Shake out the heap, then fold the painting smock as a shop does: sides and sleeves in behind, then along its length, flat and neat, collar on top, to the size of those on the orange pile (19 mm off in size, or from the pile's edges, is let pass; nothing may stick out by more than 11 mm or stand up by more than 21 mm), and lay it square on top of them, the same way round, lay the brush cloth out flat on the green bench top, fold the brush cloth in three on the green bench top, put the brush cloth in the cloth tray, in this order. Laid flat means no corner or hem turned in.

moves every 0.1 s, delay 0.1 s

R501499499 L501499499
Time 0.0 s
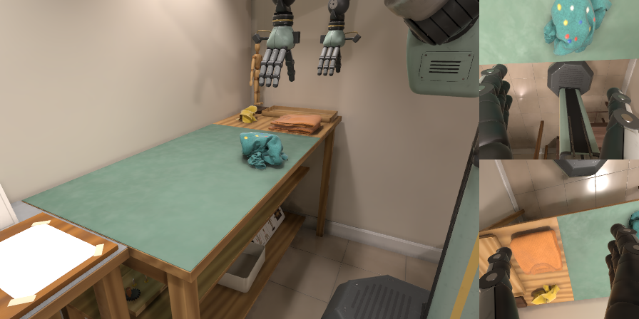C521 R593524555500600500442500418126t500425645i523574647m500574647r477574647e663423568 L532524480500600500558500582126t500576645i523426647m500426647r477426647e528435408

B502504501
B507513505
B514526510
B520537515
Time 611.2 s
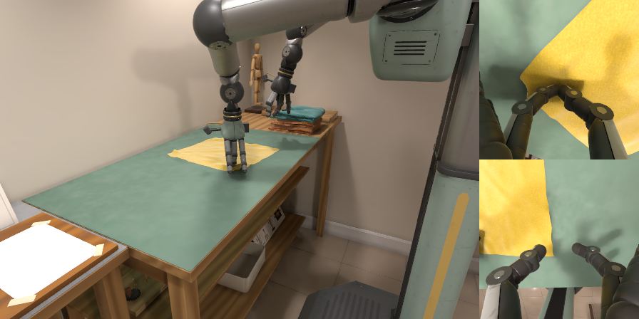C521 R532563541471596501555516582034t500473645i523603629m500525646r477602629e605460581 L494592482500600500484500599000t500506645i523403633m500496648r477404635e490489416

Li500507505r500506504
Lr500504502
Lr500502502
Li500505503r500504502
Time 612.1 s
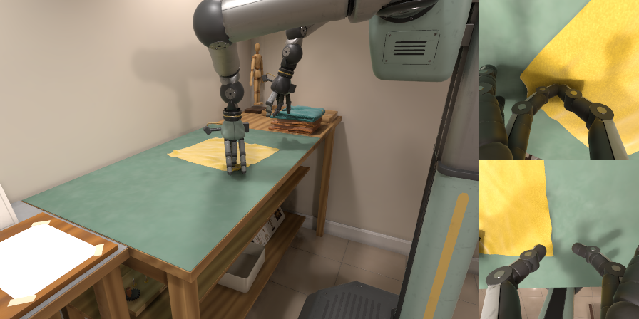C521 R532563541471596501555516582034t500473645i523603629m500525646r477602629e605460581 L494592482500600500484500599000t500505645i523416643m500496648r477418643e490489416

L501495499496500499500i500503501r500504501
L500492500494500499500r500503501
L500491501493500499500i500503501e505490521
L502492500492500498500i500503501e507487527
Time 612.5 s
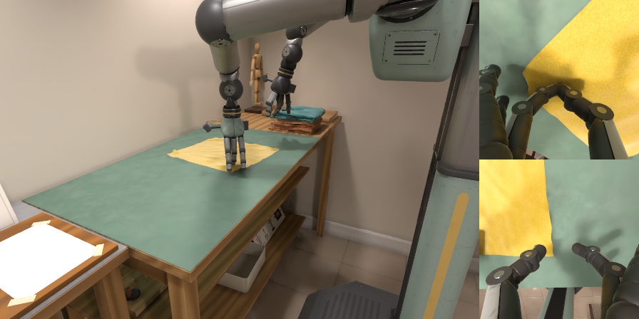C521 R532563541471596501555516582034t500473645i523603629m500525646r477602629e605460581 L494590482501600493484507599000t500505645i523420644m500496648r477422645e491488420

L501493501489500498500e512487535
L500495501487500498500t500500501i500495498m500500499r500494497e517489542
L500495501486500498500i500487493r500486493e521492544
Re498499500 L500495500486500499500i500483490r500482490e526495544
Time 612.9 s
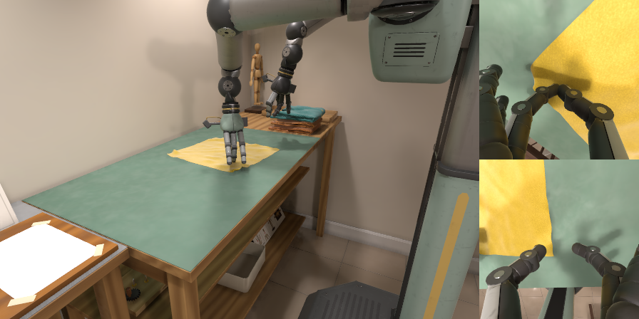C521 R532563541471596501555516582034t500473645i523603629m500525646r477602629e605460581 L494587483504597476485524596000t500506645i523419644m500494648r477420644e496482434

L501496500486500498500t500498499i500485490m500504498r500484490e531500545
Re497497500 L500496500487500498500t500496498i500489492m500508497r500490493e538505546
L500497497486500498500t500495498m500509496e545515546
L500495500490500499500t500493497i500498499m500512494r500497498
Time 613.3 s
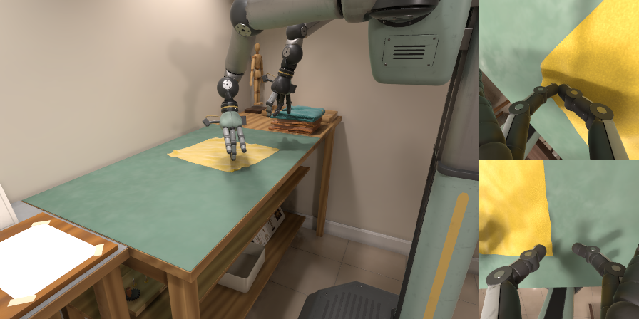C521 R532563542471596501555516582034t500473645i523603629m500525646r477602629e606461581 L494585483507589456486545588000t500506646i523402633m500493648r477402633e508482453

L502498501t500494497i500501501r500499499
Lt500492496i500503502m500514493
Lt500490495i500502502m500517491r500502501
Lt500488494i500503502m500521489r500504503
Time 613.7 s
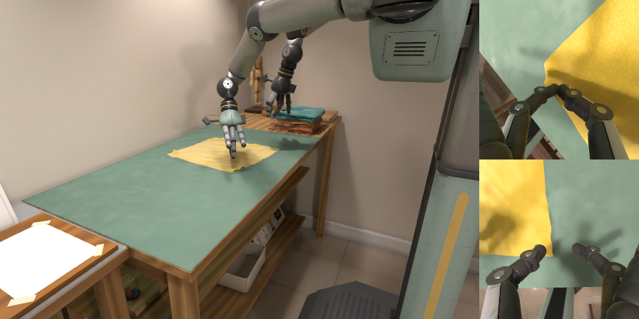C521 R532563542471596501555516582034t500473645i523603629m500525646r477602629e605460581 L494585483508586450486550585000t500506645i523403634m500494648r477401632e518485462

Lt500486493i500505503m500523487r500505504
R501499499 Li500503502m500524487r500506505
L502500497t500486492i500505503m500524486r500506504
Lt500486493m500524487r500503502
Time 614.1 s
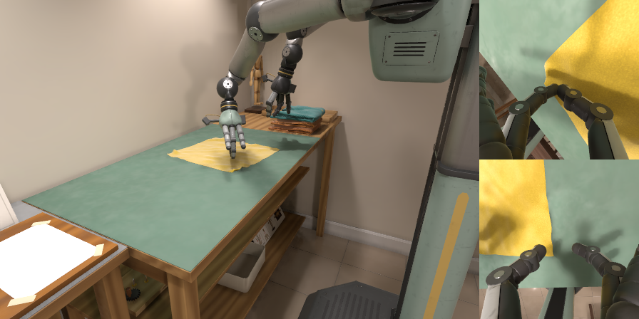C521 R532563541471596501555516582034t500473645i523603629m500525646r477602629e605460581 L494585483508586450486550585000t500505645i523407636m500494647r477406637e518485462

Lt500486492i500504503m500525486
Lt500485492i500503502m500527484r500502501
hold
Lt500484491i500502501r500503502
Lr500502501
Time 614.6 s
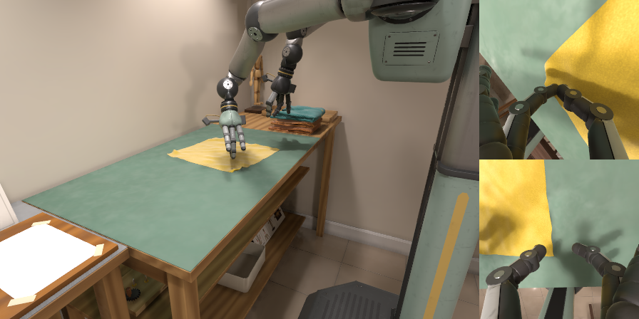C521 R532563541471596501555516582034t500473645i523603629m500525646r477602629e605460581 L494585483508586450486550585000t500505644i523412640m500494647r477411639e518485462

Lm500528484
Lt500484491m500529483
Li500501501r500501500
Lm500528483
hold
hold
Lm500529483
hold
hold
Lm500528483
hold
hold
Lm500529483
hold
hold
Lm500528483
hold
hold
Lm500529483
hold
hold
Lm500528483
hold
hold
Lm500529483
hold
hold
Lm500528483
hold
Lm500529483
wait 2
Lm500528483
hold
Lm500529483
L501499496501500500500m500528483
L501499496506500501500t500495496i500495497m500516490r500495498
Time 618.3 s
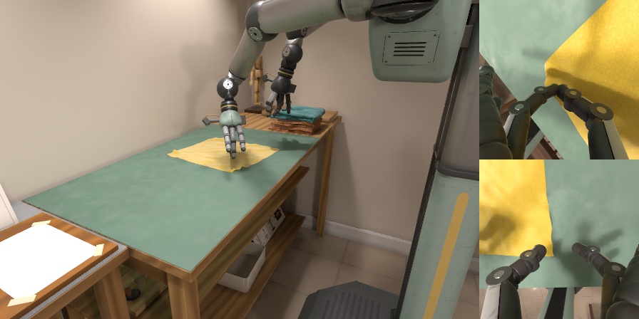C521 R532563541471596501555516582034t500473645i523603629m500525646r477602629e605460581 L494585483508586450486550585000t500505644i523413641m500494647r477414640e518485462

L501499497511500502500t500513500i500488492m500494498r500491495
L500498498514500502500t500523500i500487491m500479499r500486490
L500498499515500502500t500521501i500490492m500478501r500489491
L500498500514500502500t500517501i500494495m500483501
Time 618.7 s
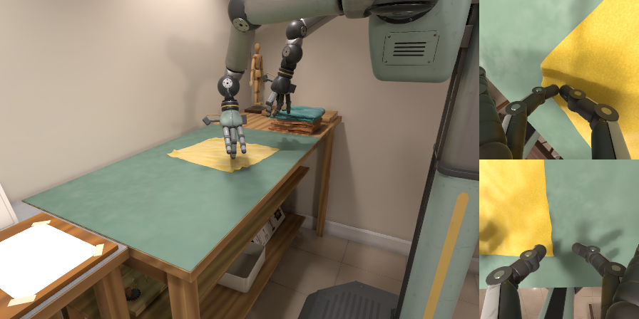C521 R532563541471596501555516582034t500473645i523603629m500525646r477602629e605460581 L494585483506593463485538591006t500513644i523403634m500489646r477405636e505478449

L501499500514500502500
L501499499514500502500i500496497
L500499498514500502500t500502500i500498498
L499499498514500502500
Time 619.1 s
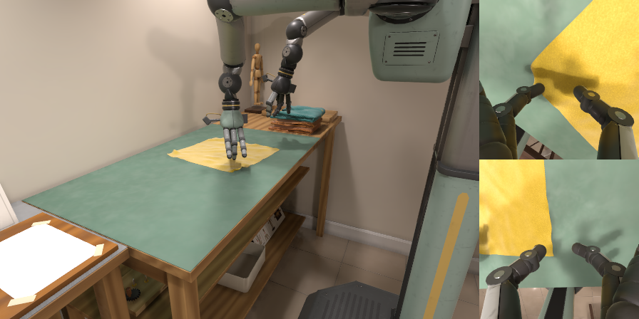C521 R532563541471596501555516582034t500473645i523603629m500525646r477602629e605460581 L494585483502599483485517597039t500529645i523398630m500473647r477398629e495474433

L500500498512500501500
L501504499507500501500i500498498
L501508499e500504499
L501510499
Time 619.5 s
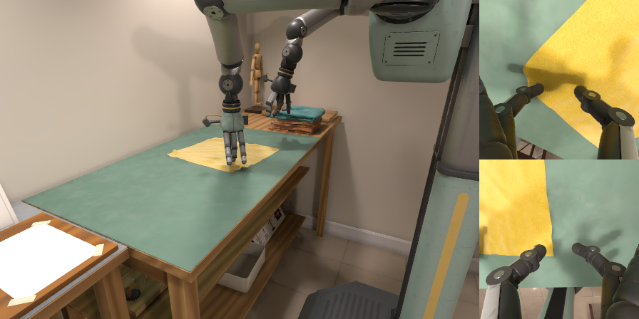C521 R532563541471596501555516582034t500473645i523603629m500525646r477602629e605460581 L494586483500600499484501599040t500530645i523399631m500472647r477398629e490474422

L501509499i500497497
L501508499
L500506499
L500506499
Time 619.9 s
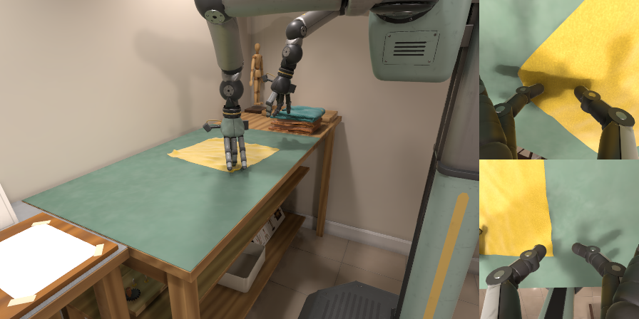C521 R532563541471596501555516582034t500473645i523603629m500525646r477602629e605460581 L494590483500600499484501599040t500530645i523399631m500472647r477398629e491476423

L501506499
hold
hold
Lt500499500i500498498
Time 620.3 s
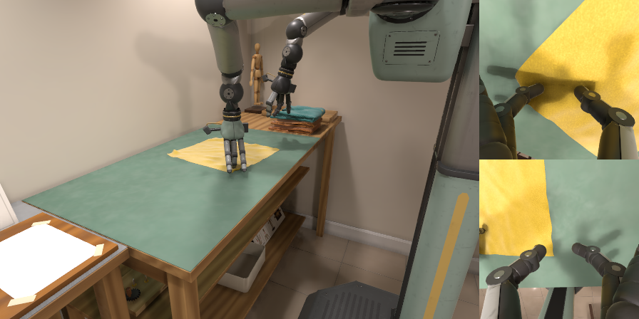C521 R532563541471596501555516582034t500473645i523603629m500525646r477602629e605460581 L494592484500600500484500599040t500529645i523399631m500472646r477398629e491477423

Lt500496500m500503500
Lt500495500m500504500
L501502498t500495500
Lt500495500m500504501
Lt500495500m500504501
Lt500495500m500504501
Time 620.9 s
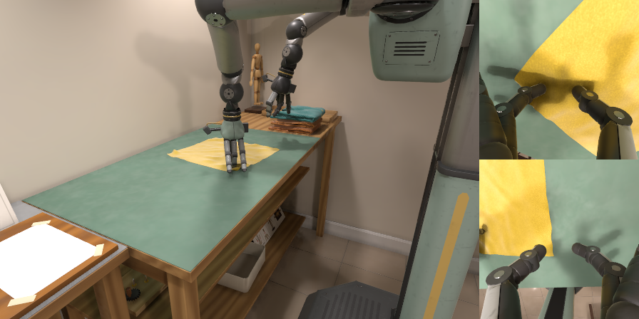C521 R532563541471596501555516582034t500473645i523603629m500525646r477602629e605460581 L494592484500600500484500599033t500526645i523400632m500475646r477398629e491477423

Lt500495500m500505500
Lt500494500m500505500
Lm500505500
Lt500494500m500505500
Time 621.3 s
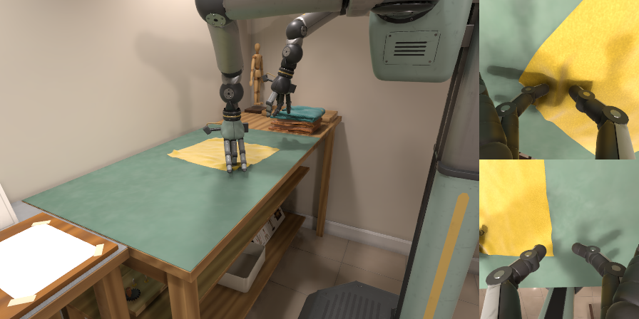C521 R532563541471596501555516582034t500473645i523603629m500525646r477602629e605460581 L494592484500600500484500599025t500522645i523400632m500479646r477398629e491477423

Lt500494499m500505500
Lt500494499m500505500
Lt500494499m500505500
Lt500495500m500504500
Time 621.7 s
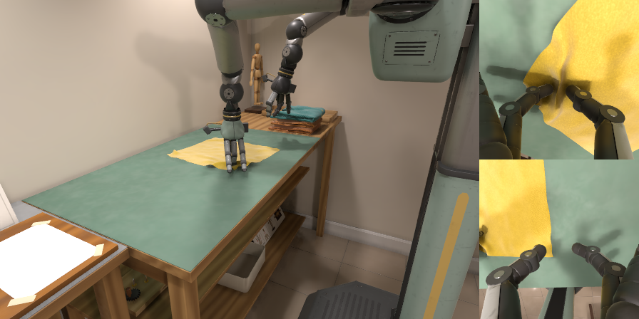C521 R532563541471596501555516582034t500473645i523603629m500525646r477602629e605460581 L494592484500600500484500599014t500517645i523400632m500486646r477398629e491477423

Lt500495500m500504500
Lt500496500m500504500
Lt500495500m500504500
Lt500495500m500504500
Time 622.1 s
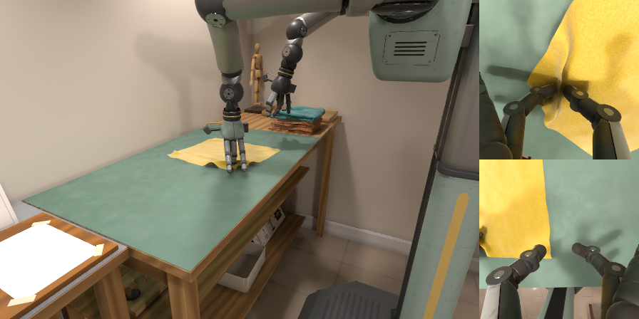C521 R532563541471596501555516582034t500473645i523603629m500525646r477602629e605460581 L494592484500600500484500599005t500513645i523400632m500490646r477398629e491477423

Lt500495500m500504500
Lt500495500m500504500
Lt500494500m500505500
Lm500506500
Lt500496498m500504498
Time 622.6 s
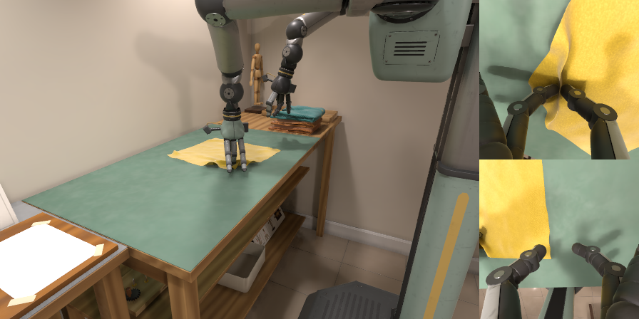C521 R532563541471596501555516582034t500473645i523603629m500525646r477602629e605460581 L494592484500600500484500599000t500511646i523400632m500493647r477398629e491477423

Lt500484492i500499499m500522488r500503503
Lt500473484i500502502m500536475r500505504
Lt500467479i500505504m500544466r500506505
Li500507505m500543467r500506505
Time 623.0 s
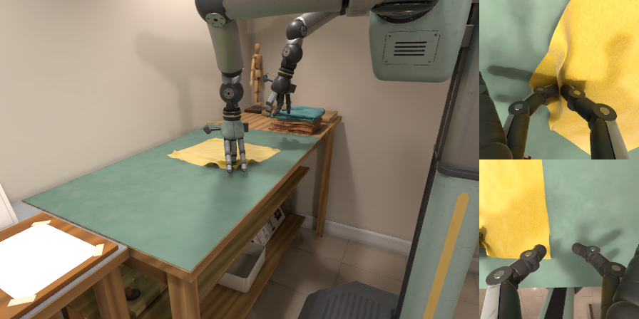C521 R532563541471596501555516582034t500473645i523603629m500525646r477602629e605460581 L494592484500600500484500599000t500510646i523401633m500493647r477400631e491477423

Li500507505r500506505
Li500507505r500507505
Li500507504r500507505
Li500506504r500507504
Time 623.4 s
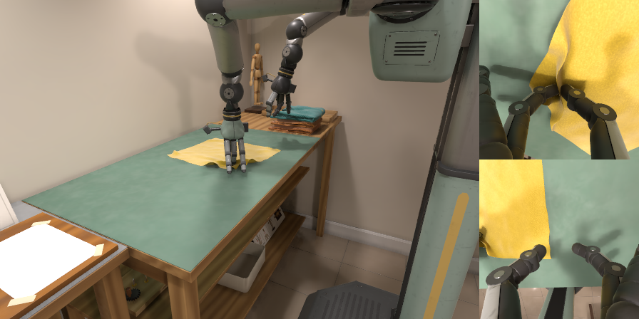C521 R532563541471596501555516582034t500473645i523603629m500525646r477602629e605460581 L494592484500600500484499599000t500510646i523410639m500494647r477408638e491477423

Lr500507504
Li500504502r500507504
Li500502501r500507504
hold
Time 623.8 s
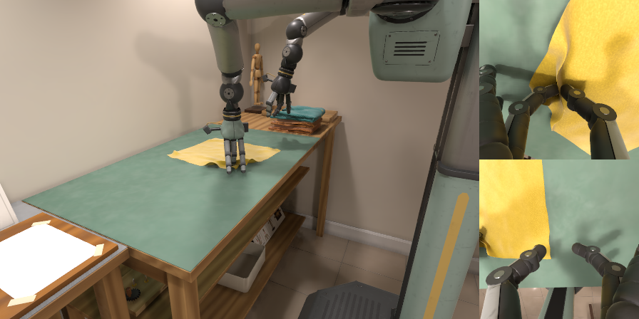C521 R532563541471596501555516582034t500473645i523603629m500525646r477602629e605460581 L494592484500600500484499599000t500510646i523416643m500494647r477416642e491477423

Li500502501
hold
hold
Li500502501r500501500
hold
Lr500501500
Li500501500r500501500
hold
Li500501500
Li500502501
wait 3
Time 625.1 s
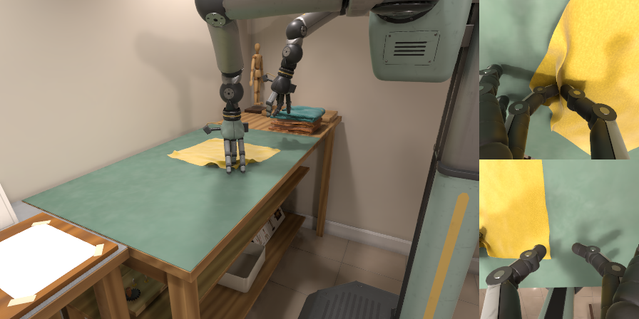C521 R532563541471596501555516582034t500473645i523603629m500525646r477602629e605460581 L494592484500600500484500599000t500510646i523422645m500493647r477422645e491477423

Lt500468480
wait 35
L500502498500500500500
L500501499501500500500
L500500500502499500500
L500499501502499500500
L500500502502500500500
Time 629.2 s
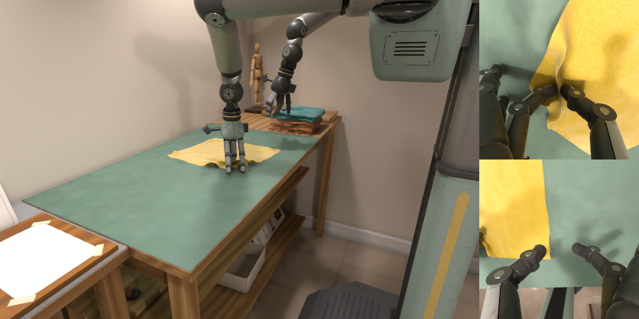C521 R532563541471596501555516582034t500473645i523603629m500525646r477602629e605460581 L493592484500600502484498599000t500510646i523422645m500493647r477422645e490477422

L500500503
L500500504501500500500
L500500504502500500500
L499500504
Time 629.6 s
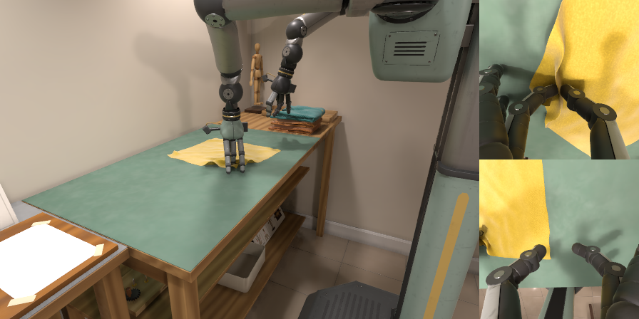C521 R532563541471596501555516582034t500473645i523603629m500525646r477602629e605460581 L493592486500600504484496599000t500510646i523422645m500493647r477422645e490478422

L499499503501500501500
L500499504501500501500
L500499504502500500500
hold
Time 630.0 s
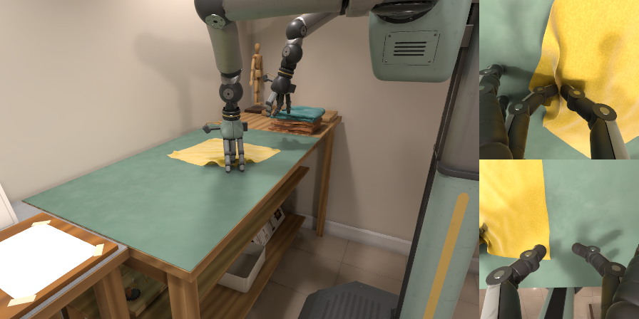C521 R532563541471596501555516582034t500473645i523603629m500525646r477602629e605460581 L493592488499600506484494599000t500510646i523422645m500493647r477422645e491478423

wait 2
L500500499
hold
L499501500
hold
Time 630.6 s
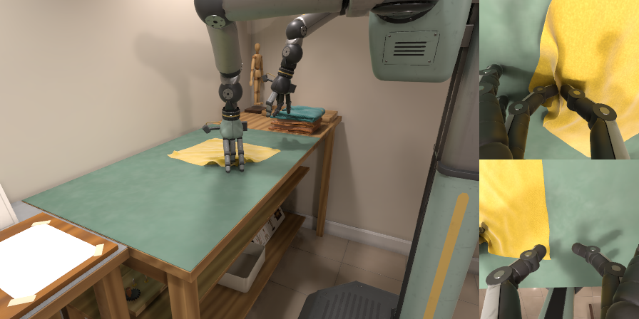C521 R532563541471596501555516582034t500473645i523603629m500525646r477602629e605460581 L493592489499600507484493598000t500510646i523421645m500493647r477422645e491478422

L500500500
hold
hold
L500496499498500500500
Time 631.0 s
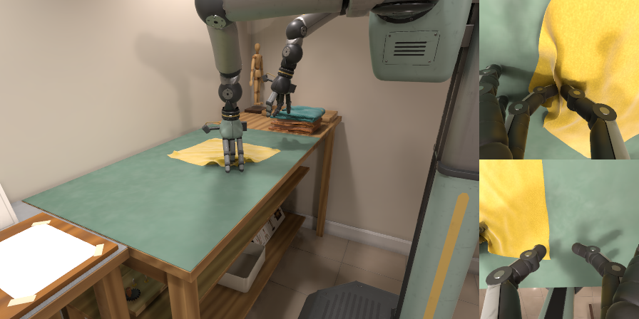C521 R532563541471596501555516582034t500473645i523603629m500525646r477602629e605460581 L492592489499600507484493598000t500510646i523420645m500493647r477421644e491478423

L501493499496500500500
L501491499496500500500
L501490499495500499500
L499487500491500498500
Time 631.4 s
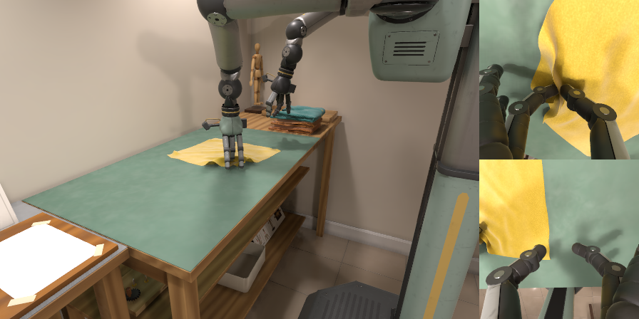C521 R532563541471596501555516582034t500473645i523603629m500525646r477602629e605460581 L492589489500600501484499599000t500510646i523422645m500493647r477422645e492477426

L499484501486500498500
L499483501483500498500
L500483501483500497500
L500483501484500497500
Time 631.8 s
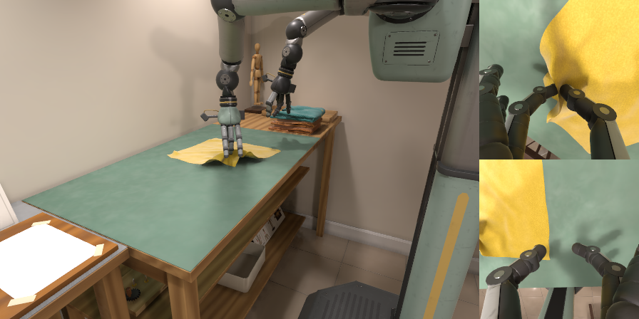C521 R532563541471596501555516582034t500473645i523603629m500525646r477602629e605460581 L492583489503598483484517597000t500510646i523422645m500493647r477422645e498474439

L500484500485500498500e537503547
Re500501500 L501489500491500499500
L501495499497500500500e512502513
hold
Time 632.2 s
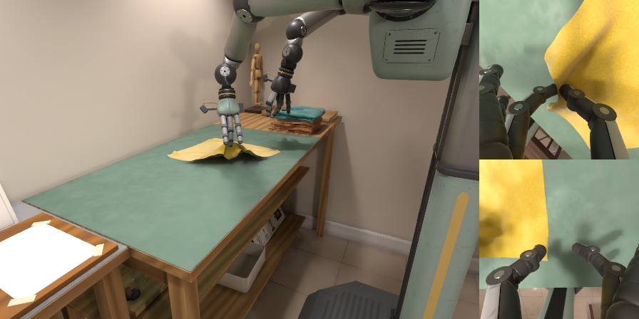C521 R533564542471596501555516582034t500473645i523603629m500525646r477602629e605459581 L492577490506593463485537592000t500510646i523422645m500493647r477422645e510474455

L500498498
hold
hold
hold
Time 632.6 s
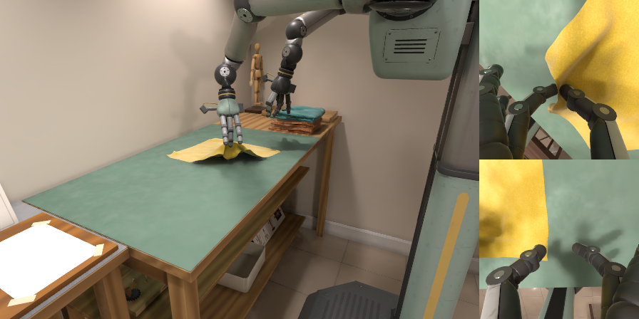C521 R532563541471596501555516582034t500473645i523603629m500525646r477602629e605459581 L492577490506593463485538591000t500510646i523422645m500493647r477422645e510474456

L502498498
hold
hold
hold
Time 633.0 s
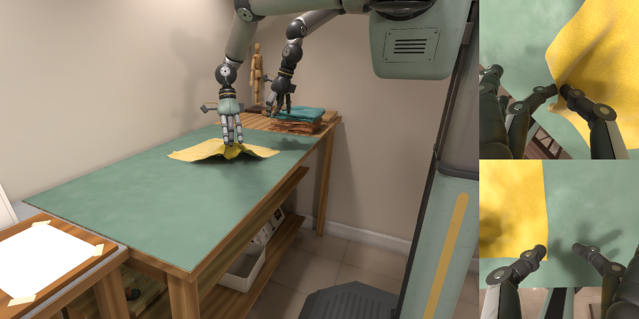C521 R532563541471596501555516582034t500473645i523603629m500525646r477602629e605459581 L492577490506593463485538591000t500510646i523422645m500493647r477422645e510473456

hold
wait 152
R500499498499501500500t500501500
R500497496496506502500t500502500m500498500 L501498499
R500495493493513503500t500506498i500498501m500493498r500498502 L501496499
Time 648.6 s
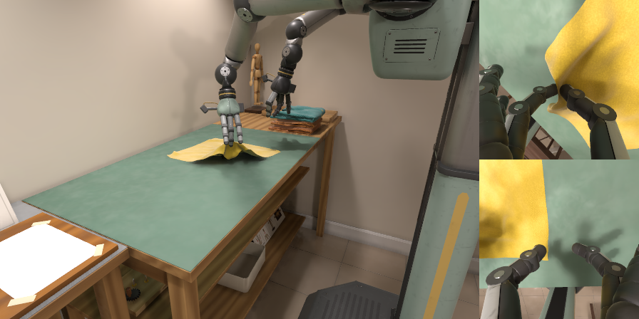C521 R532563541470596500556517581034t500474645i523603629m500525646r477602629e605459581 L492577490506593463485538591000t500510646i523422645m500493647r477422645e510473456

R500494491492516503500t500501500i500499500m500499500r500501500 L502495499e504495504
R499493490492516503500i500500499e509507503 L501495499
R499494491491515504500m500502501 L500496499
R500495491491515504500i500501500 L501496498
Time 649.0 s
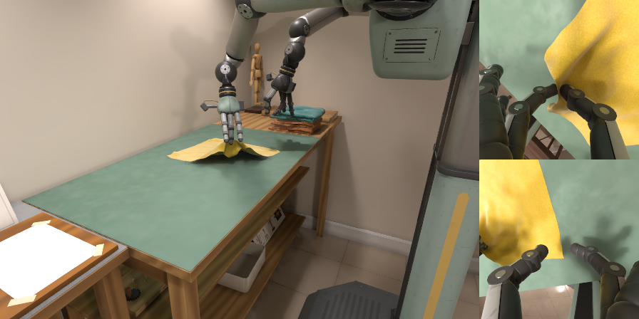C521 R532561538465594496572530563029t500476645i523601629m500523646r477602629e609461582 L492575490506593463485537591000t500510646i523422645m500493647r477422645e511472456

R498493491491516504500i500500501 L501493500e504494504
R499496491492516503500i500500501 L502496499
R500495491492515503500 L501496499
R500495491492515503500 L500496498
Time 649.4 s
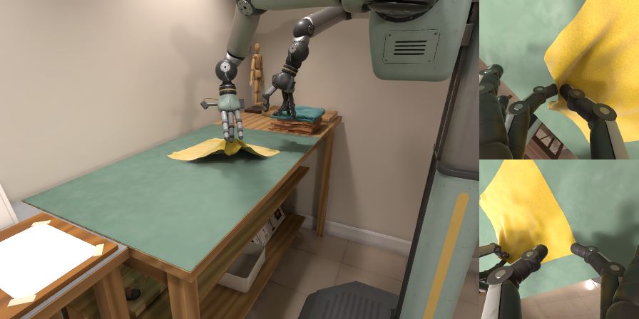C521 R531559534459591493583541539030t500475645i523602629m500523646r477602630e613464583 L492573491506593463485538591000t500510646i523422645m500493647r477422645e511470456

R499494491491516504500i500501499 L500496499
R499494491491515504500 L500496499
R500494490491515504500e503502501 L500495499
R500495490492516503500 L501495499
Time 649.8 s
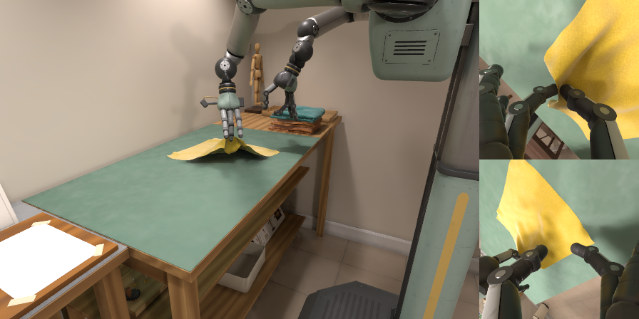C521 R531557531452587491586549513030t500475645i523602630m500523646r477602630e616466584 L492572491506593463485538591000t500510646i523422645m500493647r477422645e511469456

R500495490492516503500 L501496498
R499495490492515504500 L501497498
R499494491491515504500 L500496499
R500494491491515503500 L501495500
